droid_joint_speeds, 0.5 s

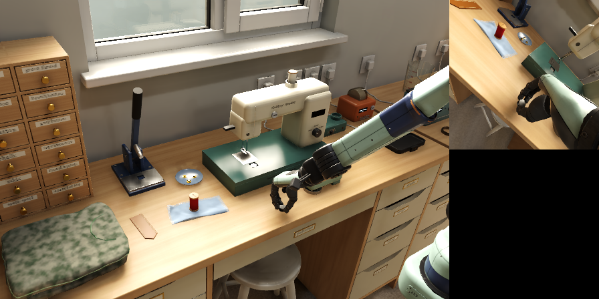R joints 32 20 -26 124 -58 6 81, 260 -395 32, 0 0 -100, 21 -98 0, 11, tips 15 33 125, 24 59 126, 6 60 126, -10 41 58, -21 40 53. Camera 887 263 771, -46 -72 -53, -85 52 3

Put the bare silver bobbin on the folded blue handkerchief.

[0.35, 0.17, 0.48, -0.55, 0.53, 0.37, -0.56, 1.00, 0.000, 0.000, 0.000, 0.000, 0.000, 0.000, 0.000, 0.000, 0.000, -0.002, 0.003, -0.003, -0.002, 0.004, -0.003]
